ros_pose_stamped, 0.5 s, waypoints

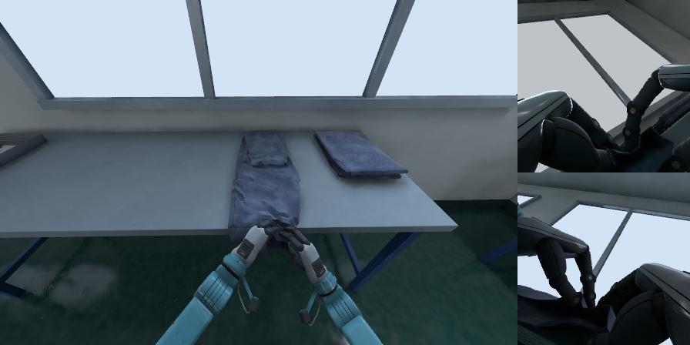R 463 -78 -4, 76 60 -24, 26 5 96, 18, tips 15 30 125, 21 63 126, 4 63 125. L 478 -44 19, 68 -56 -47, -38 27 -88, 0, tips 15 -39 125, 21 -50 126, 7 -50 126. Base. Head 0 40. Camera 187 0 490, 77 0 -64, 0 -100 0
right_pose: {position: {x: 0.4628, y: -0.0776, z: -0.0040}, orientation: {x: 0.388, y: 0.686, z: 0.569, w: 0.235}}
right_gripper: {position: 0.0179}
right_thumb: {thumb_x: 0.0147, thumb_y: 0.0300, thumb_z: 0.1247}
right_index: {index_x: 0.0215, index_y: 0.0627, index_z: 0.1258}
right_middle: {middle_x: 0.0040, middle_y: 0.0631, middle_z: 0.1252}
left_pose: {position: {x: 0.4782, y: -0.0441, z: 0.0191}, orientation: {x: -0.381, y: 0.767, z: -0.470, w: 0.213}}
left_gripper: {position: 0.0000}
left_thumb: {thumb_x: 0.0146, thumb_y: -0.0395, thumb_z: 0.1254}
left_index: {index_x: 0.0212, index_y: -0.0501, index_z: 0.1256}
left_middle: {middle_x: 0.0066, middle_y: -0.0502, middle_z: 0.1260}
base: {forward: 0.0000, left: 0.0000, turn_left: 0.000}
head: {pan: 0.000, tilt: 0.699}

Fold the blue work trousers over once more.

right_pose: {position: {x: 0.4669, y: -0.0774, z: -0.0054}, orientation: {x: 0.342, y: 0.670, z: 0.596, w: 0.279}}
right_gripper: {position: 0.0165}
right_thumb: {thumb_x: 0.0148, thumb_y: 0.0303, thumb_z: 0.1240}
right_index: {index_x: 0.0217, index_y: 0.0634, index_z: 0.1259}
right_middle: {middle_x: 0.0040, middle_y: 0.0624, middle_z: 0.1254}
left_pose: {position: {x: 0.4784, y: -0.0441, z: 0.0189}, orientation: {x: -0.381, y: 0.767, z: -0.470, w: 0.213}}
left_gripper: {position: 0.0001}
left_thumb: {thumb_x: 0.0182, thumb_y: -0.0723, thumb_z: 0.1096}
left_index: {index_x: 0.0189, index_y: -0.0295, index_z: 0.1156}
left_middle: {middle_x: 0.0052, middle_y: -0.0392, middle_z: 0.1199}
base: {forward: -0.0001, left: 0.0001, turn_left: 0.000}
